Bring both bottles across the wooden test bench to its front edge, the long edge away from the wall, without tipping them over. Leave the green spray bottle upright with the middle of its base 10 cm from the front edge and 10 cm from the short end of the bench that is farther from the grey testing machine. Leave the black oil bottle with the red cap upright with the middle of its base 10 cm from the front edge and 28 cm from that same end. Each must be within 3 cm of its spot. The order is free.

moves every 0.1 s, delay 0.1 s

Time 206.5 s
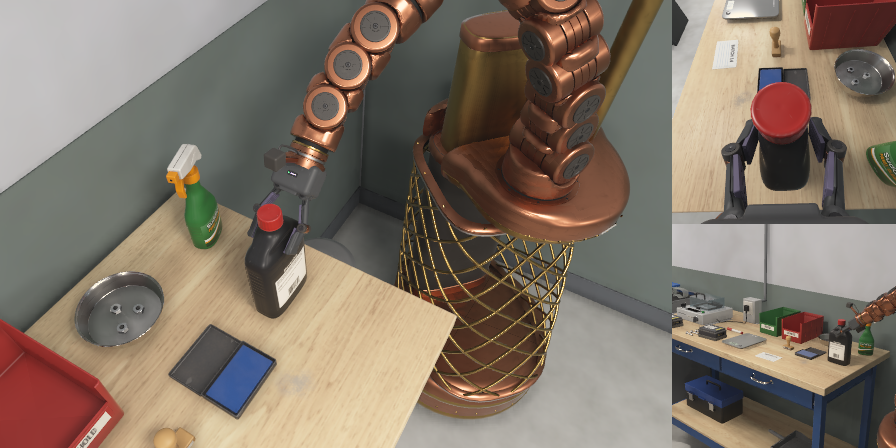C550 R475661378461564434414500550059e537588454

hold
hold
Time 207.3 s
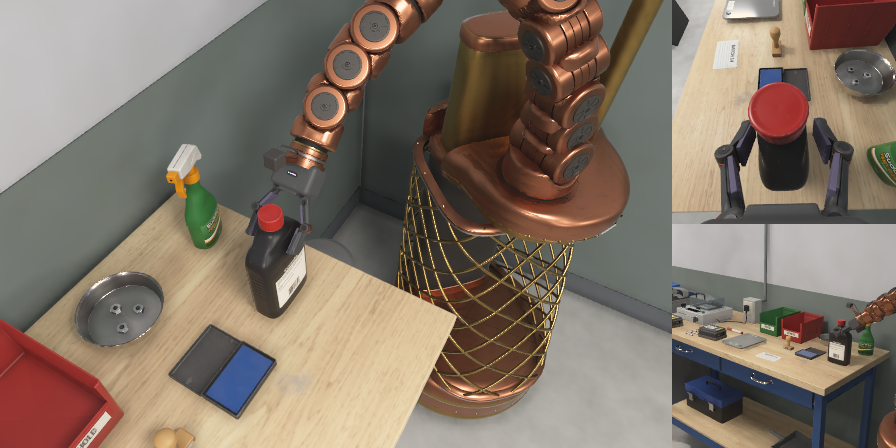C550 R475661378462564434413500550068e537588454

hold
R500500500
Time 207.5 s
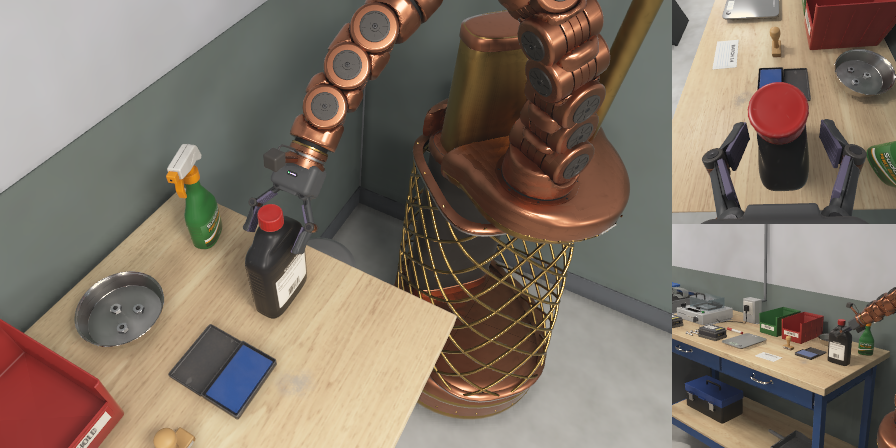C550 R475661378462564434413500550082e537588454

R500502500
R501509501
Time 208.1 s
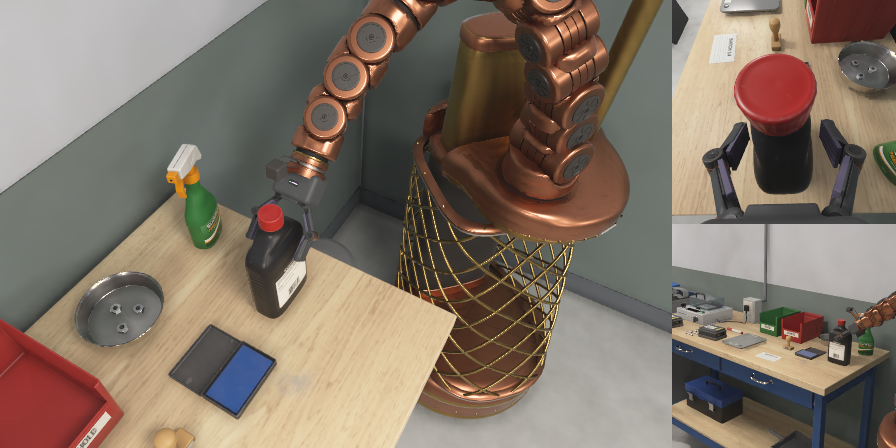C550 R475668379462564434413500550082e535592455

hold
hold
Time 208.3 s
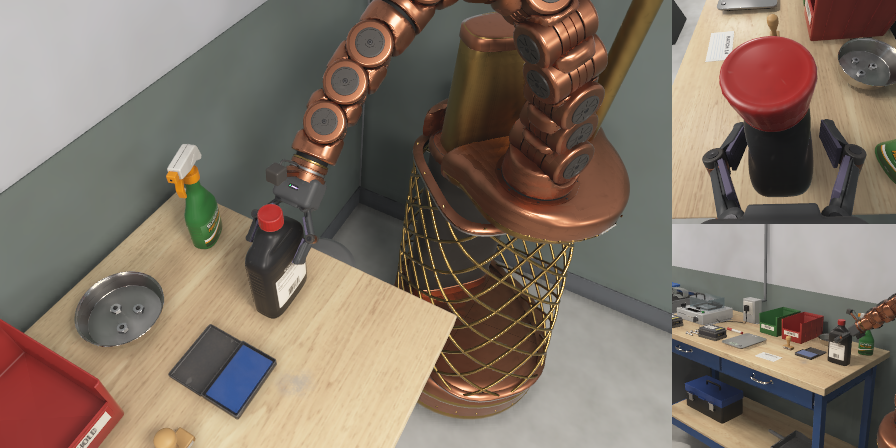C550 R475669379461564434414500551082e535594455

R501500500500500500460
R501500500500500500460
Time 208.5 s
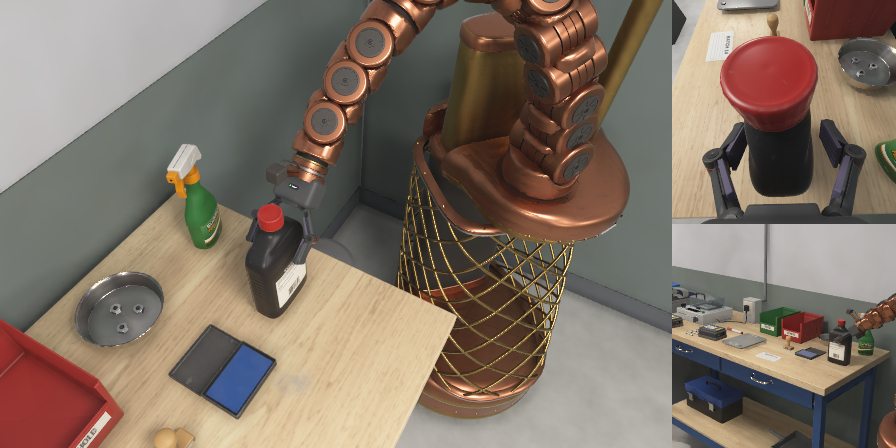C550 R475669379461564434414500551081e535594455

R500500500500500500460
R500500499500500500460
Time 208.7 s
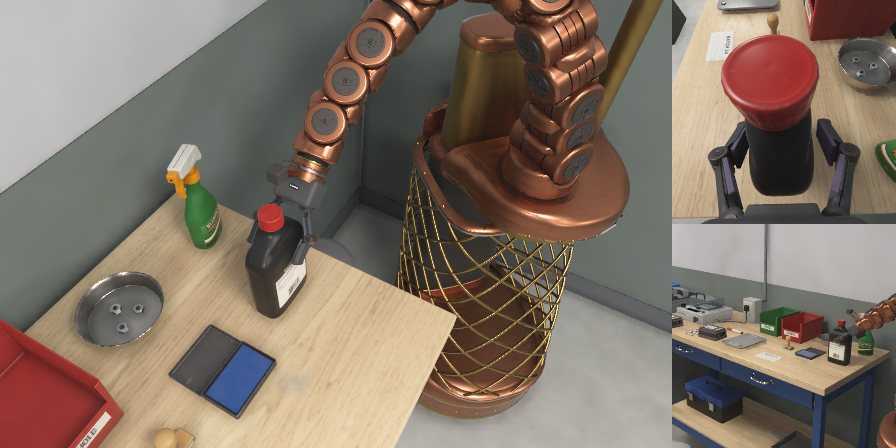C550 R475669379461564434414500551072e535594455

R500500499500500500460
R500499500500500500460
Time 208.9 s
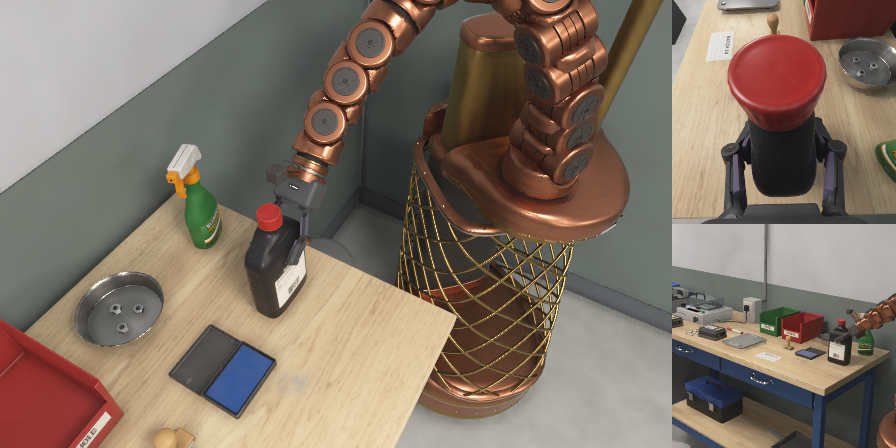C550 R475669379461564434414500551059e535594455

R500500500500500500490
R500500500500500500490
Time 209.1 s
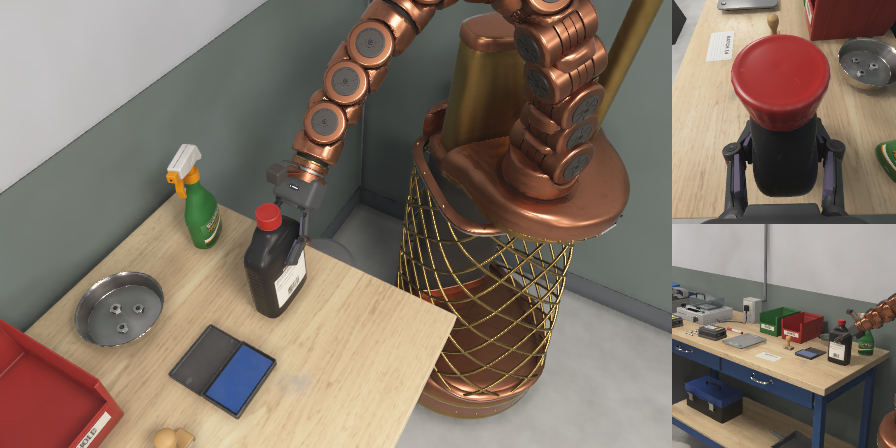C550 R475669379461564434414500551057e535594455

R500499500500500500490
R500494500
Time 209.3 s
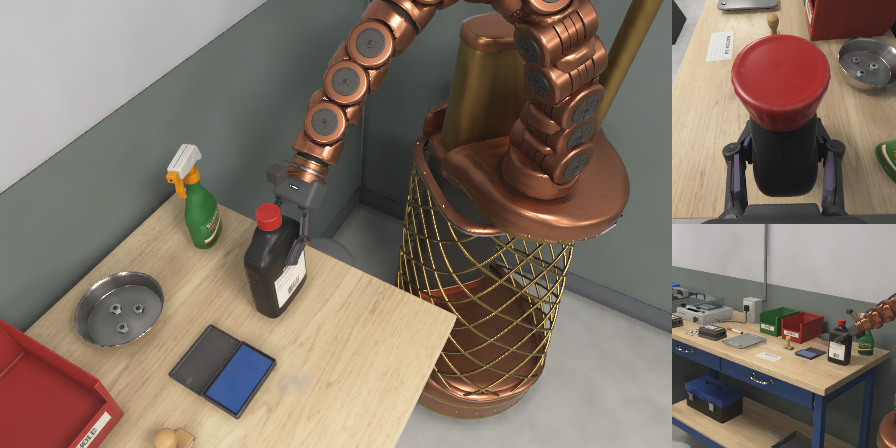C550 R475669379461564434414500551057e535594455

R500487500
R500481500
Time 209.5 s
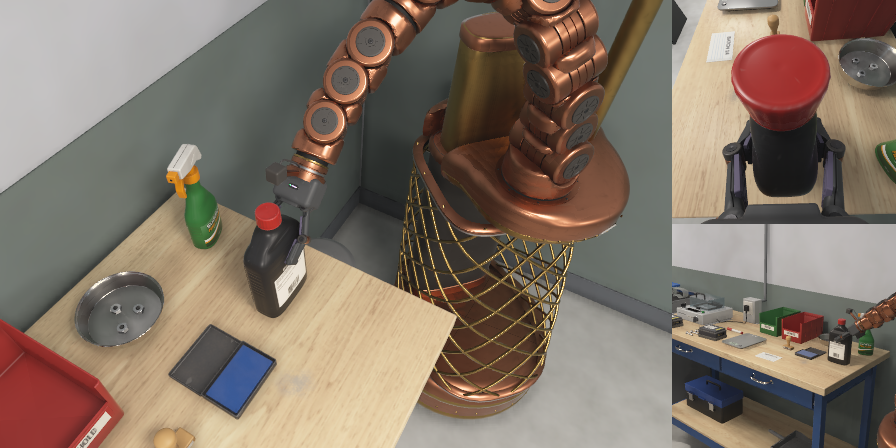C550 R475668379462565434414500550057e535594455

R499480501e507484495
R499484501e506488496
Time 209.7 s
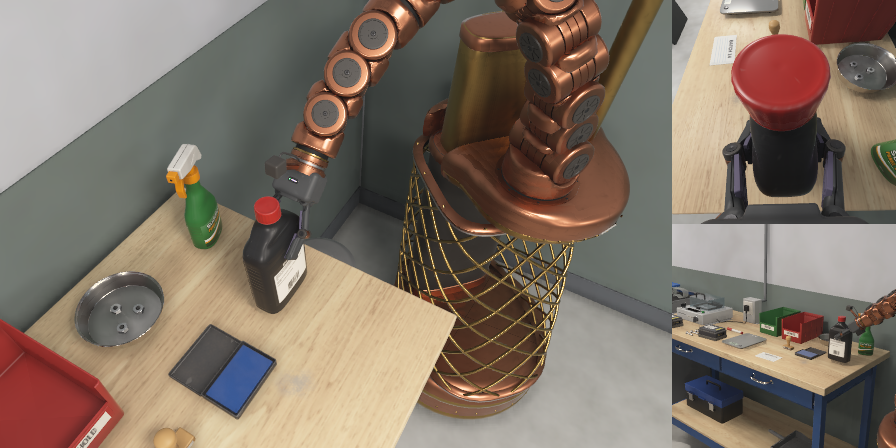C550 R475664379462565434414500551057e536591454

hold
R500497500
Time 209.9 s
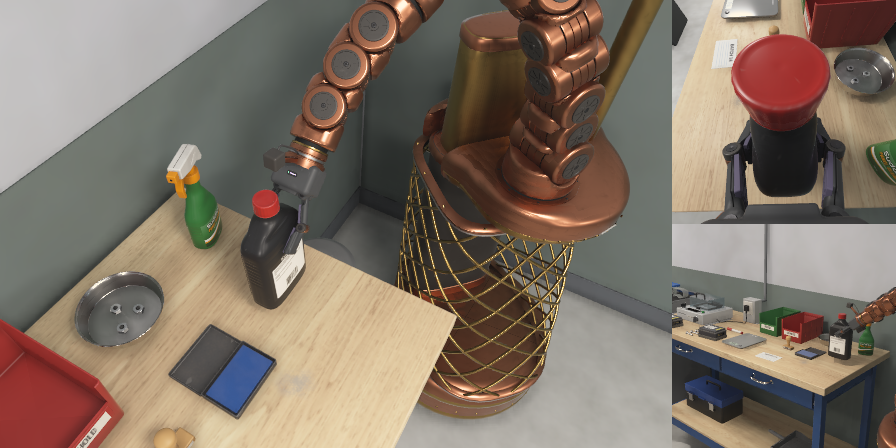C550 R475661379461564434414500551057e538588453

hold
hold
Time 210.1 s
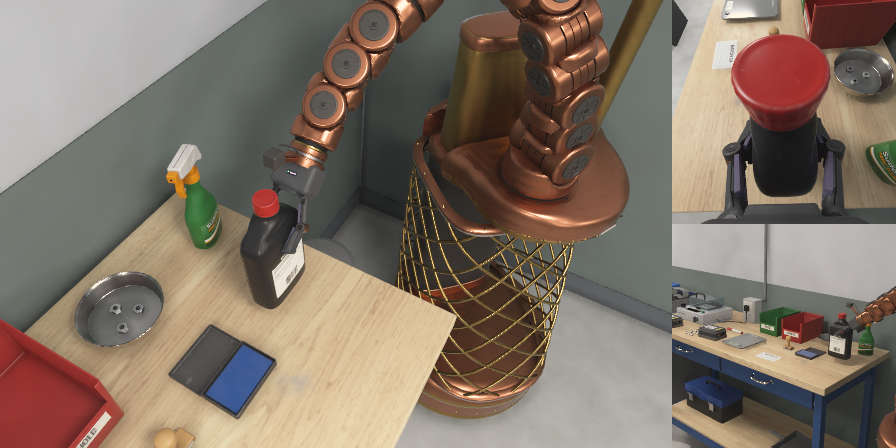C550 R474661379461564434414500551057e538588453

R505499491
R509498479
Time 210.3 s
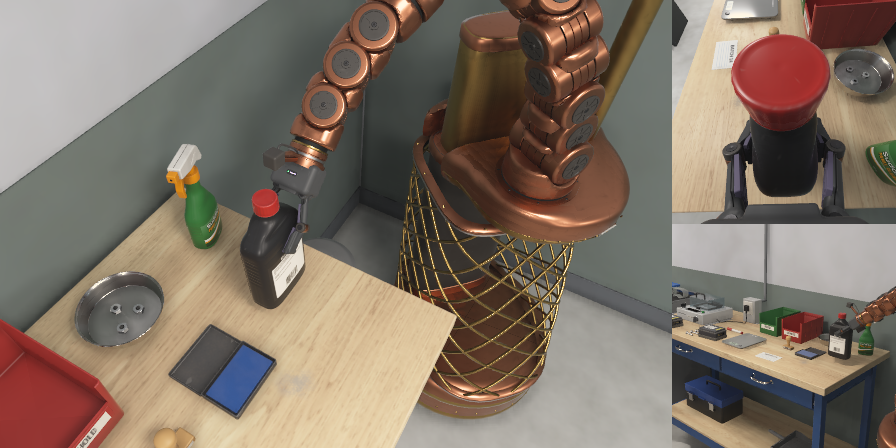C550 R474661378461564434414500551057e538588453

R514498466
R516499459
